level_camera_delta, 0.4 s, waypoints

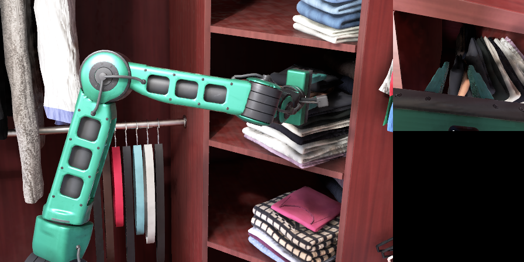R 321 461 1519, 54 10 84, -6 99 -9, 49. Camera 1009, 0 36 93, 100 -1 0

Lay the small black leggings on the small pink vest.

R515503527500500500495
